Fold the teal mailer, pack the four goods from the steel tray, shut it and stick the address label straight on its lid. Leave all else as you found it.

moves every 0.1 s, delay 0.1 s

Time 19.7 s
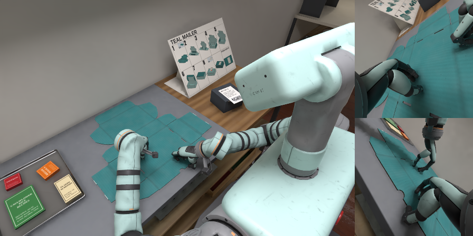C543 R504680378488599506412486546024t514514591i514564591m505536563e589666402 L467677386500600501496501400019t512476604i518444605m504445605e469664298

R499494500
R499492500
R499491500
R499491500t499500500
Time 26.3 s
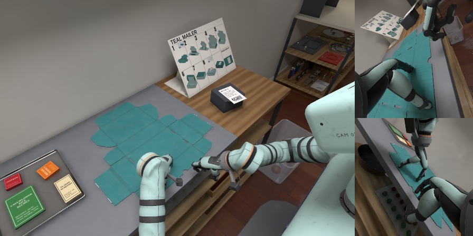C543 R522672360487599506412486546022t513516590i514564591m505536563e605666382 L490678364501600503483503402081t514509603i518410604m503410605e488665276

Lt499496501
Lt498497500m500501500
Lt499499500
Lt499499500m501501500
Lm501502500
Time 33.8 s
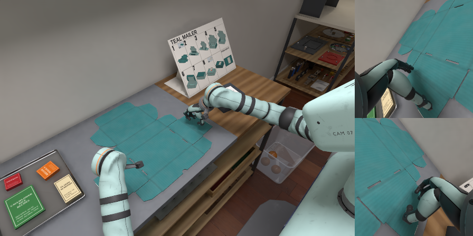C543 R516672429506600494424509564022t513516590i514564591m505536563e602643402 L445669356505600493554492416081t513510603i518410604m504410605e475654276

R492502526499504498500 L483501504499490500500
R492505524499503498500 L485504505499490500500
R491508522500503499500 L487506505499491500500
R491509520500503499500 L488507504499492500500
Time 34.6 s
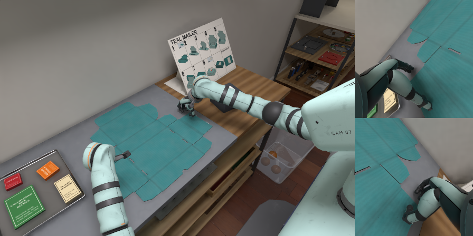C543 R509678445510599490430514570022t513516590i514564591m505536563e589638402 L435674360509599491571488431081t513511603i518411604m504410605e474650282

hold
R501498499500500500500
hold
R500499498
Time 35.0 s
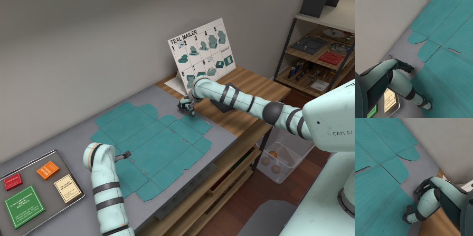C543 R509678445510599490430514570022t513516590i514564591m505536563e589638402 L435674359508599491571488431081t513511603i518411604m504410605e474650282

R501500498 L501500498
R502501498500501500500 L502501497
R502502497 L502501497
R502502497 L502501498
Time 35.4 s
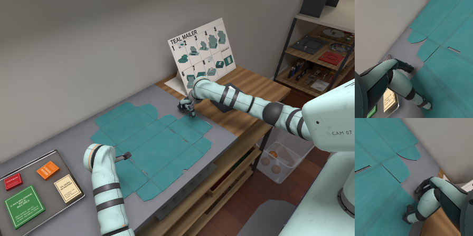C543 R510679445510599490430514570022t513516590i514564591m505536563e589639402 L436675359508599492571488431081t513511603i518411604m504410605e475651281

R502502498 L502502498500501500500
L502501498
hold
hold
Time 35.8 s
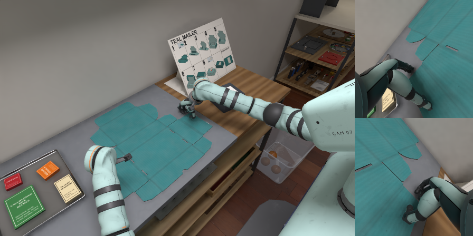C543 R510680444510599490430514570022t513516590i514564591m505536563e590639401 L436676359508599491570488430081t513511603i518411604m504410605e475651281

hold
hold
R501498498
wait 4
R501499499 L501499499
R502499498 L501500498
R503499497 L502500497
R504499496 L504499496
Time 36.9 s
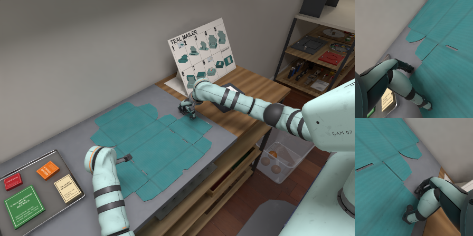C543 R510681444510599490430514570022t513516590i514564591m505536563e591640401 L436676358508599491570488430081t513511603i518411604m504409605e475652280

R505499495 L505499495m500501500
R505499494 L505499495
R505500494 L505498494m499502500
R506500493 L506498493
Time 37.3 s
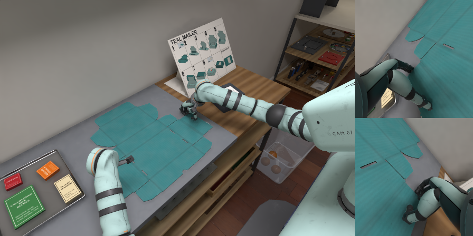C543 R512681442510599490430514570022t513516590i514564591m505536563e593641401 L438676356508599492570488430081t513510603i518410604m504410605e476653278

R508499491 L507499492
R510499489 L509499490
R512498488 L512499488500500500500
R514498486 L513499487m501500500
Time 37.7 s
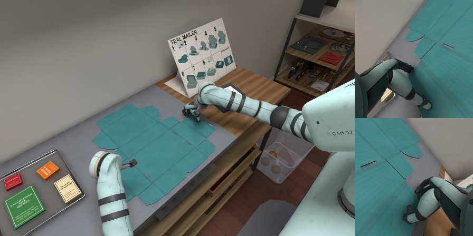C543 R516681438510599490430514570022t513516590i514564591m505536563e599644401 L442676352508599492570489430081t513510603i518410604m503410605e477657275

R515497485 L514498486
R515497484 L515498484
R516498483i500499500 L516498483m500500501
R517499483 L516498483
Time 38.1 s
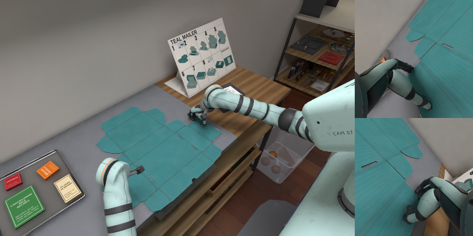C543 R523681431510599490430514570022t513516590i514564591m505536563e607646401 L448676346508599492570489430081t513510603i518410604m504409605e480661269

R517499482 L516499483m500501501
R517499482 L516498484
R516500483 L516498483m500502500
R516500483 L515498483m500502500
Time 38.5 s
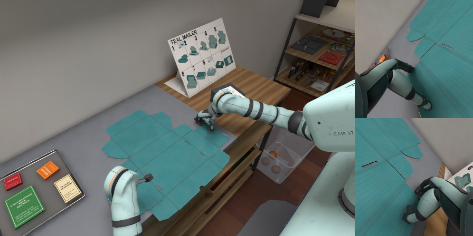C543 R530681424509599490430513570022t513516590i514564591m505536563e615648400 L455676339507599492570489430081t513510603i518410604m504409605e483665263

R516500483 L515498484
R515499484 L514499485
R514499486 L513499487
R512499488 L511499488m500499500
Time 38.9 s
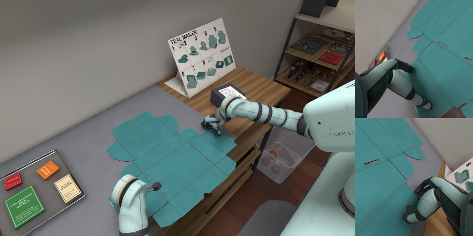C543 R537681417509599490430514570022t513516590i514564591m505536563e622649399 L461675333508599492570489430081t513510603i518410604m504411605e486668259

R509498490 L510500490
R507498492 L508500492
R506498494 L506500494m500501500
R504498495 L503499496
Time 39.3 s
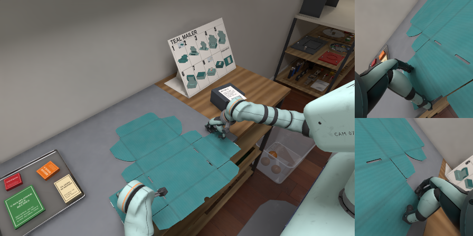C543 R540681414510599490430514570022t513516590i514564591m505536563e626649398 L465676329507599492570489430081t513510603i518410604m504408605e488669256

hold
Lm500502500
hold
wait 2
Li498500500m499511499
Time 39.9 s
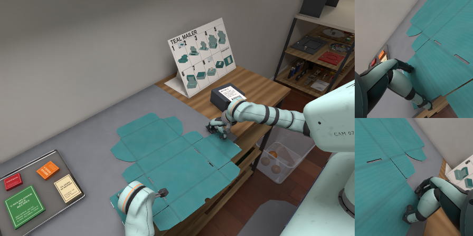C543 R540681413510599490430514570022t513516590i514563591m505536563e626649398 L465676329508599492570489430081t513510603i518410604m504410605e488669256

Li497500500m500537490
Ri500501500 L501499499i496501500m501549470
Li497501500m502539461
Lm501518469
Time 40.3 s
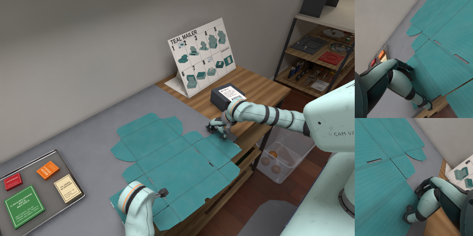C543 R540681413510599490430514570022t513516590i514564591m505536563e626649398 L465676329508599491570488430063t513510603i514411604m504459578e489670256

Lm501504485
Ri500499500 Lm500501495
Lm500500498
hold
hold
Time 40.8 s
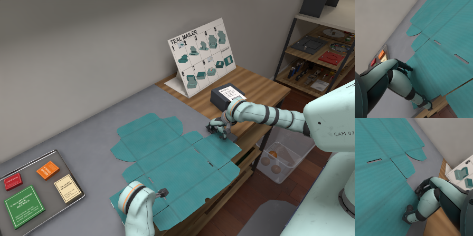C543 R540681413510599490430514570022t513516590i514563591m505536563e626649398 L465676329508599491570488430060t513510603i513411604m505463563e489670256

hold
L498495501t499492501i499508501
L496492503t500489498i499514494
L495492504t500486492i500515489
L495493505t500487487i500511487
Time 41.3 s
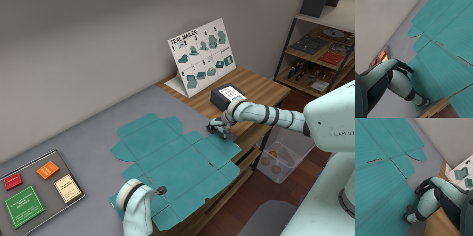C543 R540681413510599490430514570022t513516590i514563591m505536563e626649398 L464674330508599491570488430041t513499602i513426600m505463563e487668258

L494495507t500490489i501509492
L492498508t500490493i500503497
L491499509t500497497i500503499
L490498511t500497499i500503500
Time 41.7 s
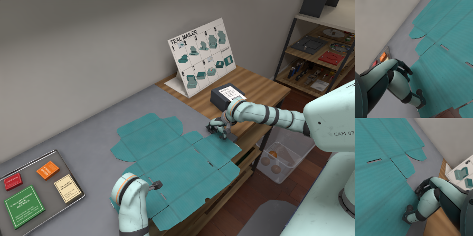C543 R540681413510599490430514570022t513516590i514563591m505536563e626649398 L460673334508599491570488430026t513487591i513433592m505463563e485666261

L489499512500500500500i500503499
L487500512t500493499i501507498m500500498
L487500511t500499500i500501500m501500500
L488500510t501496499i501505499m500500499
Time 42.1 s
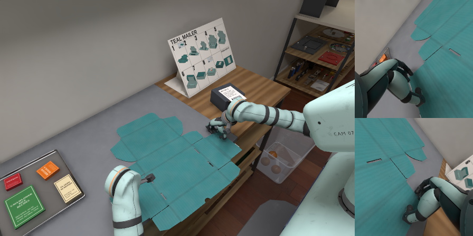C543 R540681413510599490430514570022t513516590i514563591m505536563e626649398 L454674340509599491570487430020t513483590i514439590m505463562e482664266

L490501509t500502500i499497501m500500501
L492502507500500500500
L494502505
L496503504i500499500
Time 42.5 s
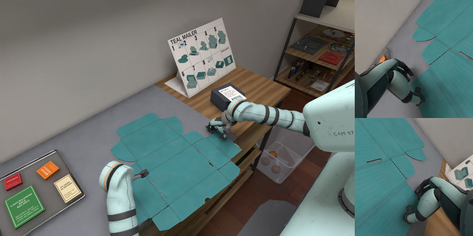C543 R540681413510599490430514570022t513516590i514563591m505536563e626649398 L450675343509599490570487430022t513485590i513436591m505463562e480662268

L498504501
L500505500
L501507499
L501508499
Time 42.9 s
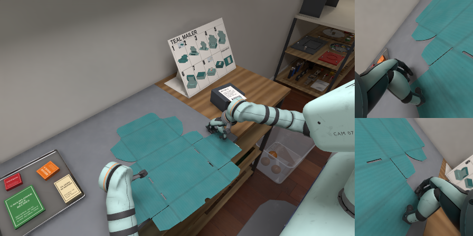C543 R540681413510599490430514570022t513516590i514563591m505536563e626649398 L450678344509599491570487430023t513485590i514436591m505463563e481662268

L501505499
hold
hold
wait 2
L500500499
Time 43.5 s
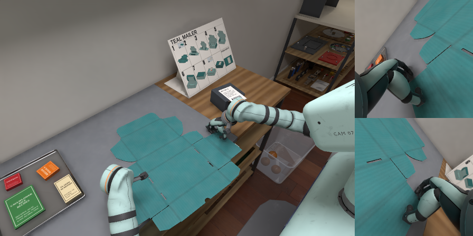C543 R540681413510599490430514570022t513516590i514563591m505536563e626649398 L450680344509599491570487430023t513485590i514436591m505463563e481662267

L501501499
L502500498
L503499497
L503499496
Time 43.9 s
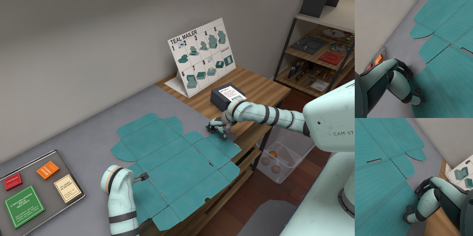C543 R540681413510599490430514570022t513516590i514563591m505536563e626649398 L450680344509599491570487430023t513485590i514436591m505463563e481663267

L504500495
L505500495
L506499494
L507499492
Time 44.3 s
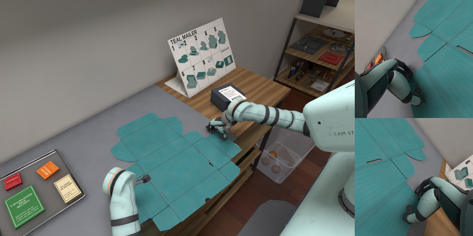C543 R540681413510599490430514570022t513516590i514563591m505536563e626649398 L452681342508599491570488430023t513485590i514436591m505463563e482664265

L508499491
L509498490
L510498489i500500501
L510498489
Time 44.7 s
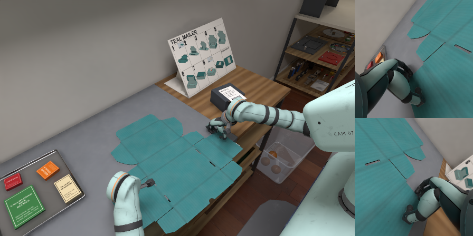C543 R540681413510599490430514570022t513516590i514563591m505536563e626649398 L456681338508599491570488430023t513485590i514436591m505463563e484666261

L510499490
L509500490
L508499492
L506499494
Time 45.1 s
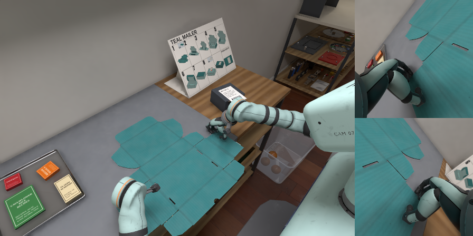C543 R540681413510599490430514570022t513516590i514563591m505536563e626649398 L460680334508599491570488430023t513485590i513436592m505463563e487668258

L504499496i500500499
hold
hold
hold
R498492502t500497500i500502500 L499488500t500503500i500497500
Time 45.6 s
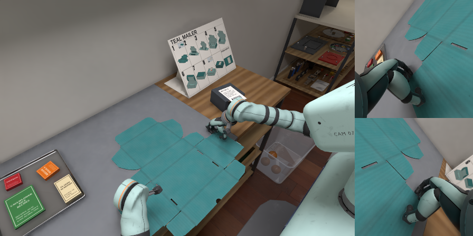C543 R540681413510599490430514570022t513516590i514563591m505536563e626649398 L461681333509599491570487430023t513485590i514436591m505463563e487668258

R496485504 L499480502t499508503i499491504
R494484506 L501482503501504500500t499513509i499486511
R492486508 L504488503501507500500t500514513i500483513
R489486508500499500500 L509492503501510501500t500516510i500487508
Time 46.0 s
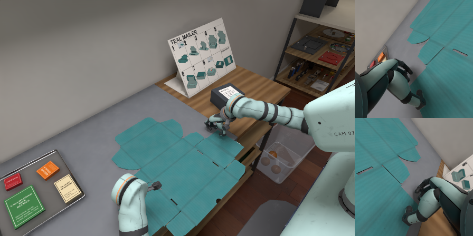C543 R538676416510599490430514570025t513513590i514565591m505536563e622646401 L461675335508599491568488427039t513495596i512424599m505463563e485667261

R486487508 L513493504502511501500t501513505i501493503
R483489508500499500500 L516492505502512500500i500495500
R481490507500499499500 L519492506502513500500t500504499
R478490507500498499500 L522494507502513501500
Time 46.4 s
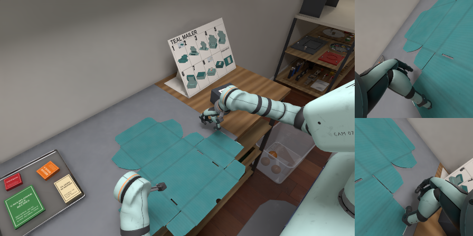C543 R531671420511599489429515569025t513513590i514565591m505536563e614643403 L466672337506600492554490416059t513509604i513412604m505463563e485666261

R476491507 L525495508502513501500
R475491507500499500500 L527495508502513501500
R474491507499499500500 L527495508502514500500
R473492507500498500500 L526496509503514500500
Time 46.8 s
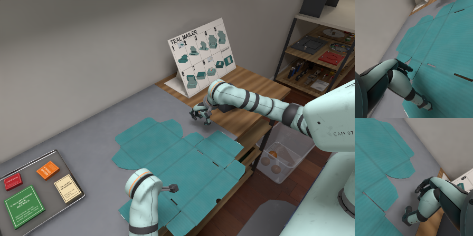C543 R520668423512599489428517567025t513513590i514565591m505536563e602640404 L477670341502600494536494407060t513511603i513412604m505463563e486667263

R473493507 L525498509503514501500e508504507
R475494507500499500500 L524499508502514500500
R476495507 L523498508502513500500
R477495507500499501500 L522499509502513500500
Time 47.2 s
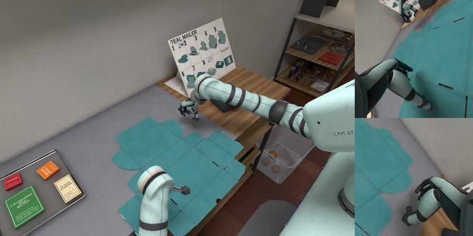C543 R509666427514598488427518566025t513513590i514565591m505536563e590636403 L487670345500600497516497401061t513511603i513412604m505463563e488668266

R478494507501499501500 L522501509502513500500
R479494507 L521502508502512499500
R480495507 L519502507502511499500
R481495507501499501500 L517504506502511500500
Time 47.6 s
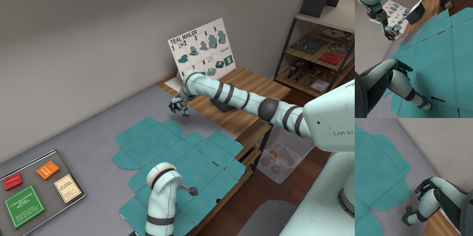C543 R498664430514598488426518565025t513513590i514565591m505536563e579631401 L497671350500600500497500400061t513511603i513412604m505463563e490669268

R482496506 L514506505502510500500
R483496505 L510509504502507499500e510506500
R485496503 L507512503501505500500
R492497501 L503508501
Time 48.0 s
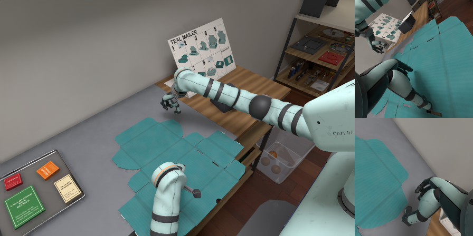C543 R490663433513598488425518564025t513513590i514565591m505536563e571626398 L502675352501600502484503401061t513511603i513412604m505463563e493671268

hold
hold
L501498499
hold
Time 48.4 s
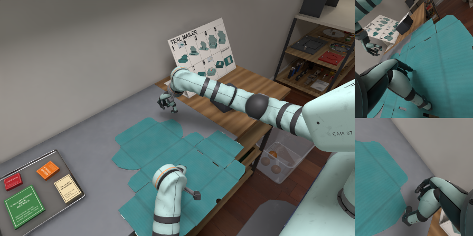C543 R489663433513599489425517564025t513513590i514565591m505536563e570626397 L502676353500600502483502402061t513511603i513412604m505463563e494671268

R501498499
hold
L501500499
L501501499
L500501500
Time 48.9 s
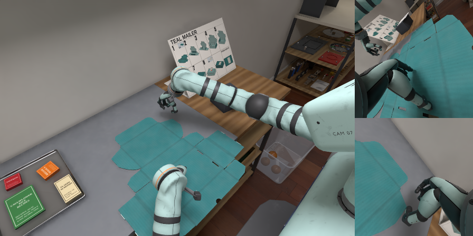C543 R489663433513599489425517564025t513513590i514565591m505536563e570626397 L502677353500600502483502402061t513511603i513412604m505463563e494671268

L500501500
L501502499
L501502499
L501502499
